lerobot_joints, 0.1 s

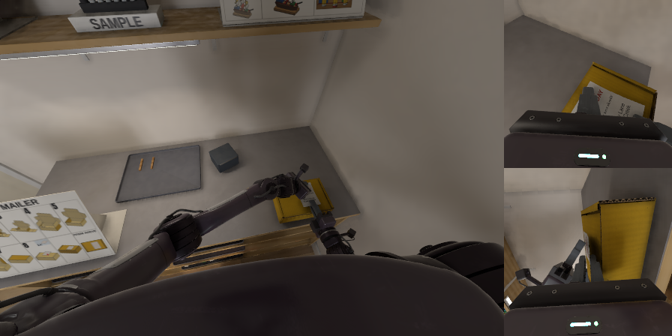R joints -20 57 -60 99 65 2 -42, 368 -304 889, 98 4 -20, -20 -1 -98, 8. L joints 37 -11 -74 56 -17 -26 -142, 464 -306 891, 34 -68 -66, -90 -44 0, 0. Torso joints 849. Base. Head -9 54. Camera 124 -13 1550, 57 -9 -81, -15 -99 0
{"right_j1.pos": -19.6, "right_j2.pos": 57.1, "right_j3.pos": -59.7, "right_j4.pos": 99.3, "right_j5.pos": 64.5, "right_j6.pos": 2.0, "right_j7.pos": -41.6, "right_grip.pos": 7, "left_j1.pos": 37.1, "left_j2.pos": -10.5, "left_j3.pos": -73.8, "left_j4.pos": 56.3, "left_j5.pos": -17.4, "left_j6.pos": -25.5, "left_j7.pos": -142.5, "left_grip.pos": 0, "t1.pos": 849.4, "forward.pos": 0.0, "left.pos": 0.0, "turn_left.pos": 0.0, "pan.pos": -8.6, "tilt.pos": 54.4}

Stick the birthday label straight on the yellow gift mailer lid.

{"right_j1.pos": -20.6, "right_j2.pos": 57.5, "right_j3.pos": -59.9, "right_j4.pos": 99.9, "right_j5.pos": 65.5, "right_j6.pos": 2.4, "right_j7.pos": -41.7, "right_grip.pos": 8, "left_j1.pos": 37.1, "left_j2.pos": -10.9, "left_j3.pos": -73.9, "left_j4.pos": 55.0, "left_j5.pos": -17.8, "left_j6.pos": -25.6, "left_j7.pos": -142.5, "left_grip.pos": 0, "t1.pos": 849.0, "forward.pos": 0.2, "left.pos": 0.0, "turn_left.pos": 0.0, "pan.pos": -8.6, "tilt.pos": 54.4}
